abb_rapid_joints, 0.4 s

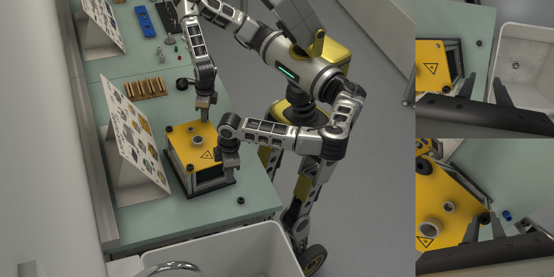R joints -49 142 45 127 -72 60 119, 339 -164 150, 0 0 -100, -74 -67 0, 25. L joints 108 33 -102 90 -76 88 -151, 479 140 212, 0 0 -100, 45 89 0, 40. Torso joints 476. Base. Camera 1179 964 1475, -42 -56 -72, -80 61 0
T_ROB_R: MoveAbsJ [-48.5,141.5,44.9,127.4,-72.0,59.6,118.8], vmax, fine, tool0;
T_ROB_R: g_MoveTo 24.7;
T_ROB_L: MoveAbsJ [107.6,32.8,-101.6,90.1,-75.5,88.1,-151.0], vmax, fine, tool0;
T_ROB_L: g_MoveTo 39.6;
Set_torso [475.9];
Set_base [0.0,0.0,0.0];

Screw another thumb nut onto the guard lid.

T_ROB_R: MoveAbsJ [-47.0,143.0,43.2,127.4,-71.0,57.8,163.9], vmax, fine, tool0;
T_ROB_R: g_MoveTo 1.2;
T_ROB_L: MoveAbsJ [107.6,32.8,-101.6,90.0,-75.4,88.2,-151.1], vmax, fine, tool0;
Set_torso [474.9];
